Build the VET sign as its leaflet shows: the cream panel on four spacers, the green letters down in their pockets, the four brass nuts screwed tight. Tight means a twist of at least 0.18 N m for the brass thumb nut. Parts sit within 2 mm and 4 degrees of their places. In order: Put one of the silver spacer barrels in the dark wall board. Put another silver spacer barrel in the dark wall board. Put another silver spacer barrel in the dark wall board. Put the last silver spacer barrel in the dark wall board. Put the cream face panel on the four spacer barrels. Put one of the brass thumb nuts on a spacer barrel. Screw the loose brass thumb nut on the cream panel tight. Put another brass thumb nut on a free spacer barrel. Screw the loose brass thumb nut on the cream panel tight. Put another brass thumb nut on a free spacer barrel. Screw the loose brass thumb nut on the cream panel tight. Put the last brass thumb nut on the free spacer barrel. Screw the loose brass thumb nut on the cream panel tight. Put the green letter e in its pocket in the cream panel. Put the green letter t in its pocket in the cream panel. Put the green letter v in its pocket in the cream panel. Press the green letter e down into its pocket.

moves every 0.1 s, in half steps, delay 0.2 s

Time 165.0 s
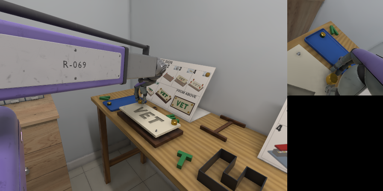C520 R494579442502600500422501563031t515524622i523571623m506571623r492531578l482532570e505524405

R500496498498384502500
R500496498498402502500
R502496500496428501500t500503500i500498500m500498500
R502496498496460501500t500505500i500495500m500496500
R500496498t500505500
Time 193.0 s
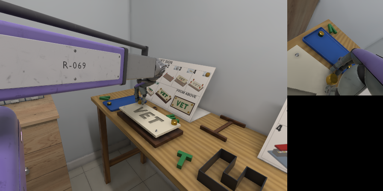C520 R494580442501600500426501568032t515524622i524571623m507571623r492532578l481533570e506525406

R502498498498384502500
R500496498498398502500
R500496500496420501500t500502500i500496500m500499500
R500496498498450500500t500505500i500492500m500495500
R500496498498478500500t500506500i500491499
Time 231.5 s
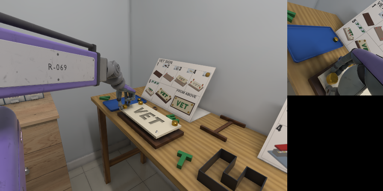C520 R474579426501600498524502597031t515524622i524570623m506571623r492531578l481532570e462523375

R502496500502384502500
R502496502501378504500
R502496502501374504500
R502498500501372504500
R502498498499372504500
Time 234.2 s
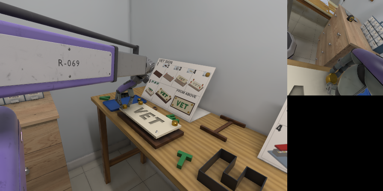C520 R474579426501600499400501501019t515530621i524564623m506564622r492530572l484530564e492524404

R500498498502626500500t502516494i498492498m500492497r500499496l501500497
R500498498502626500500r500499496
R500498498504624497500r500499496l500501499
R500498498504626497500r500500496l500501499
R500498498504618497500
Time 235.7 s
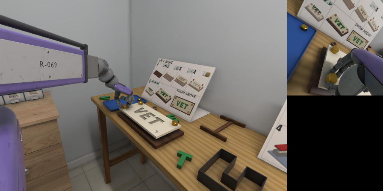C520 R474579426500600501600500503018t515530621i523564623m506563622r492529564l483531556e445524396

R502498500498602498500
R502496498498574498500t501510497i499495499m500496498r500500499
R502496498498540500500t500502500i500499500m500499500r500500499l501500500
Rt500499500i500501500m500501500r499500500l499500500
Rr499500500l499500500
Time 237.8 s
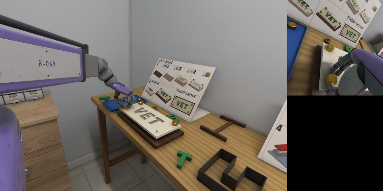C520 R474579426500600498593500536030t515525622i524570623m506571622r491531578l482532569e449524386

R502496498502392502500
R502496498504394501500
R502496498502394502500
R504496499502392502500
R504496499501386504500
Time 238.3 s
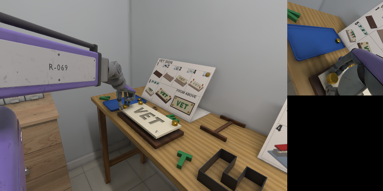C520 R474580426501600498517502599030t515525622i524570623m506571622r491532578l482532570e466524375

R502496500501378504500
R500496500501374504500
R500496502501374504500
R502498500499376504500
R502498500499374504500
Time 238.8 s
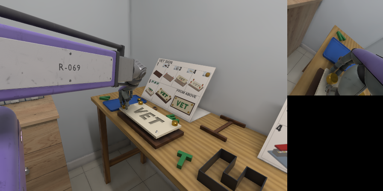C520 R474579426502600499433502574030t515525622i524570623m506571622r491532578l482532570e486524387

R502498498498372502500
R500496500498384502500
R500496500496406501500
R500496500496434501500t500502500i500498500m501498500
R500496498498464500500t500504500i500497500m501496500
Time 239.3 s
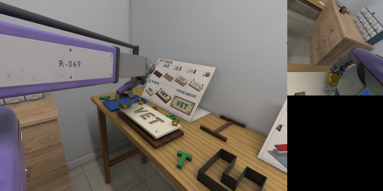C520 R474579426501600501402501483030t515525622i524570623m506571622r491532578l482532570e491525413

Ri500497500
Rt500504500i500497500m500496500
Rt500503500i500497500m500496500
Rt500499500i500496500m500496500
Ri500496500m500501500
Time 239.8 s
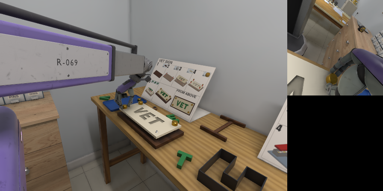C520 R474579426501600500408501461022t515529622i524566623m507566623r491532578l482532570e490525417

Rt500501500i500499500m499500500
Rt500508498i499498499m499496499r500499498l501500500
Rt501514496i499495499m499493498r500499496l501499496
Rt500508498i499497499m500496499l502499496
R500498498500504500500t501510497i499495499m500495498r500499496l502499496
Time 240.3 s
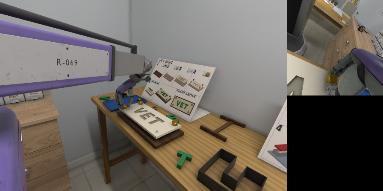C520 R474579426501600500408501461019t515530622i524564623m506564623r492531577l482532569e490525417

R500498498500524500500t501511497i499494499m500494498r500499496l502500496
R500498498500550500500r500499496l501499496
R502498498500582500500t501512497r500499496l501499496
R502498498502606500500m500494498r500499496l500499496
R500498498502620500500t501514495i499493498m500493497r500499496
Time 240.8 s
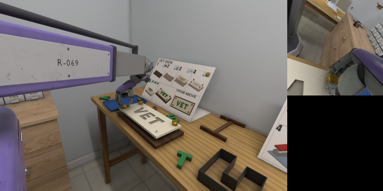C520 R474579426501600499402501482019t515530622i524564623m506564623r492530572l484530563e492525410

R500498498502624500500t501515495i499492498m500492497r500499496
R500498498502626500500t501517494i499491498m500491497r500499496l500501499
R502498498504624499500r500500496l500501499
R502498498504624497500r500500496l500501499
R501498496504624497500l500501499
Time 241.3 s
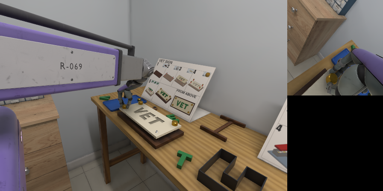C520 R474579426500600498433501574018t515530622i524563623m506564623r492528567l483530558e484524384

R500498498504618497500
R500498498504608497500
R500498498502604498500m499491496r500501498
R500498498502604498500
R502498500499606496500
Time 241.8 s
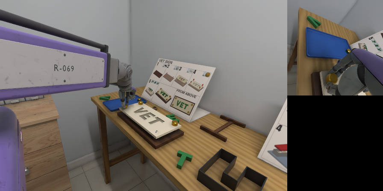C520 R474579426499600499525501597018t515531622i524563623m507564623r492528565l483531557e463524375

R502498500499614496500
R502498500499620496500
R502498498499624496500
R502498498497624496500
R502498500498626498500
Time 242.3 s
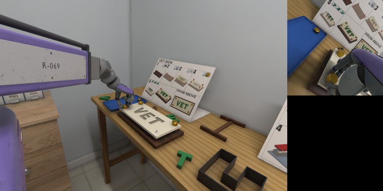C520 R474579426499600501593501537018t515531622i524563623m506564622r492529564l483531556e447524390

R502498498498622498500
R502498498498602498500
R502496498496578499500t502512496i499495499m500494498
R502496498496544501500t500504499i500499500m500498500
Rt500499500i500501500m500501500r500500501
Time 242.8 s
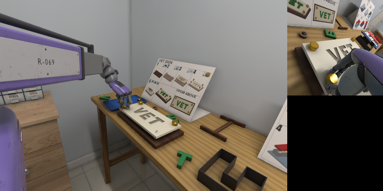C520 R474580426501600501584500446017t515530622i524563623m506563622r492529564l483531556e447525414

Rr500500501
Ri500501500m500501500r500500499
Rt500500499i500501500m500501500r500500499
Rt500498500i500505500m500503500
Rt501496500i500506500m500505500r500500503l500500502
Rt501496500r500499506l500500508
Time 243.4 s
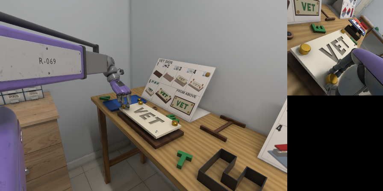C520 R474579426500600500576500435022t514528622i524565623m506565623r492529565l483531557e449525416

Rt501498500r499501510l500499508
Ri499501500l500500506
Rr499502505
R500498498500494500500r500501503l500501502
R500498498500472500500r500501503l500501506
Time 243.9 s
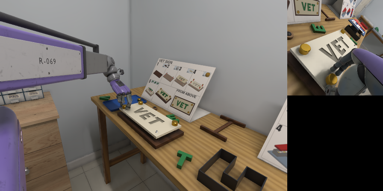C520 R474579426500600500576499435031t515524622i524571623m506570623r492530574l483531565e449525416

R502500498500444500500
R502498498502412500500
R500498498500390500500l500501502
R499496496500378500500
R500498498502376500500
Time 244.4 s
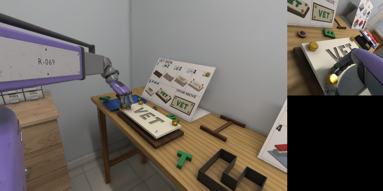C520 R474580426500600499596500473031t515524622i523571623m506570623r492531578l482532570e445525403

R499498496502374502500
R499498496502376502500
R499496496502382502500
R502496498502390502500
R504496499502392502500
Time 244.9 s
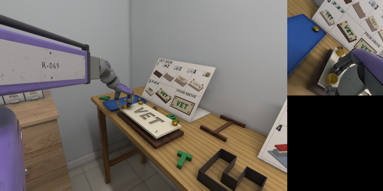C520 R474580426500600498572501570031t515524622i523571623m506570623r492531579l482532570e455524379

R504496499504394501500
R504496499504392501500
R502498500502386502500
R502498500501380504500
R500496500501374504500
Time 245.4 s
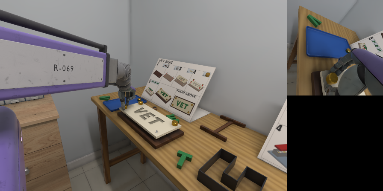C520 R474580426502600499489501599031t515524622i523571623m506570623r492531579l482532570e474524377

R502496500501374504500
R502496500499374504500
R502498500496376503500
R500496500496376503500
R500496500496384503500
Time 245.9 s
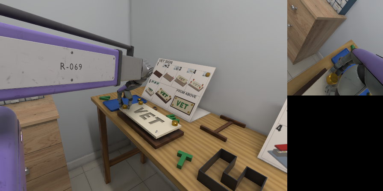C520 R474580426502600501409501540031t515524622i523571623m506570623r492531579l482532570e491525398

R500496500496404503500
R502498498498432500500t500503500i500495500m500497500
R500498498498466500500t500505500i500493500m500495500
Ri500493500
Rt500504500i500493499m500495500
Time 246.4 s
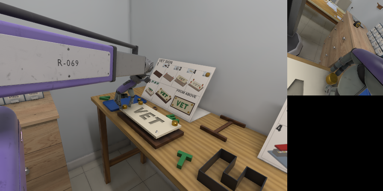C520 R474580426501600501407501463028t515525622i523568623m506569623r492531579l482532570e490525416

Rt500504500i500498500m500495500
Rt500499500m500495500
Rt500505498i499496499m500498499r500500499
Rt501512496i499492498m500495497r500499496l501499497
Rt501511497i499493499m500496498l501499496
Rt501511497i499493499m500495498r500499496l502499496
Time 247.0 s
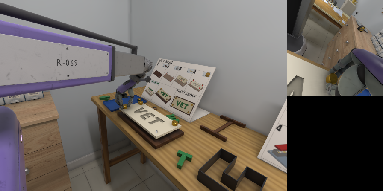C520 R474580426501600500408500462019t515530622i524563623m506564623r492531577l482532569e490525417

Rt501512497i499492499r500499496l502499496
R502496498500502500500r500499496l501500496
R502496498500524500500r500499496l501499496
R502496498502550500500r500499496l501499496
R502496498502582500500t502513495i498492498m500493497r500499496l501500496
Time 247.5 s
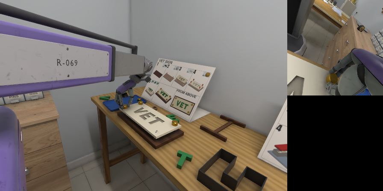C520 R474580426501600499406500467018t515530622i524563623m506564623r492529572l484531563e490525416

R500498498502608500500r500499496
R500498498502622500500t502514495i498491498r500499496
R500496498502626500500t502516495i498490498m499492497r500499496l500500498
R500496498502624500500t502517494r500500496
R502496498502626500500l500501499
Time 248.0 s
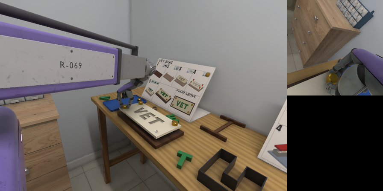C520 R474580426501600499413502549018t515530622i524563623m507563622r492528567l484530558e490525394

R501496496504624499500
R501498496504624497500
R502496498504618497500t503517494r500501498
R502496498504610497500
R500496498504606497500
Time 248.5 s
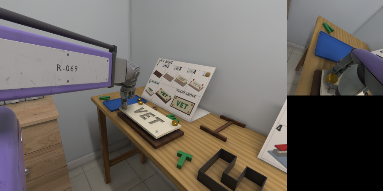C520 R474580426500600498499502600017t515530621i524563623m506563622r492528565l484531556e471524376

R500496498502604498500
R500498498501606496500
R500498498499614496500
R502496498499622496500
R502496500500626498500
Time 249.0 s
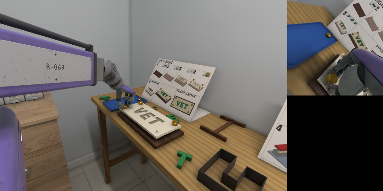C520 R474580426499600500577501563017t515530621i524563623m506563622r492529565l484531556e452524381

R502496500500626498500
R502498498498626498500
R502498498498620498500
R500496498498602498500
R500496500498578498500t502512496i499493498m500496498
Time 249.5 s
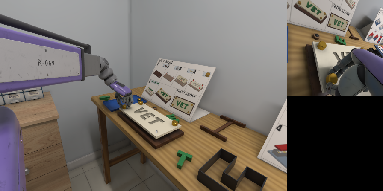C520 R474580426500600501594501465017t515530622i524563623m506562622r492529565l484531556e446525407

R502496498496544499500t501504499i500498499m500499499r500500499
R502496498496518501500t500499500i500501500m500501500r500500501l501500500
R502496498498504500500r499500500l499500500
Rt501500500i500501500r500500499l499500500
Rt501500500i500501500m500501500r500500499l500500501
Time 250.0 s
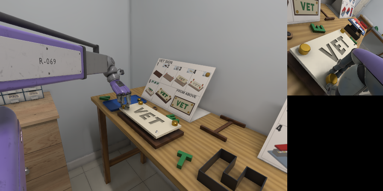C520 R474580426500600500575500434021t514528622i524564623m506564623r492529565l484531556e449525417

R500498498t501497500i500504500m500503500l501500500
Rt501495500i500507500m500507500r500500503l500500502
Rm500505500r500499506l500500506
Rt500499500i500503500r499501509l499500510
R500498498500494500500t500501500r499502508l500500510
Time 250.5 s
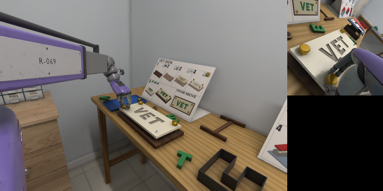C520 R474579426501600500575499434031t515523622i524570623m506570623r492529567l483531558e449525417

R500498498500472500500r499501503l500500506
R500498498500446500500r500501503
R502498498500414500500r500501502l500501502
R500498498500392500500r500501502l500501502
R499498496500380500500r500501502l500501502
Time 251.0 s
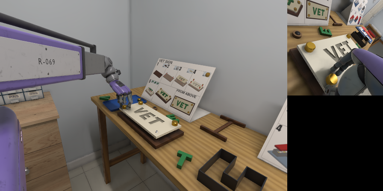C520 R474580426500600499592499462031t515524622i524571623m506570623r492530576l482531567e446525409

R499498496500378500500l500501502
R499498496502378502500l500501502
R500498498502378502500
R502496498502384502500l500500501
R502496498502388502500
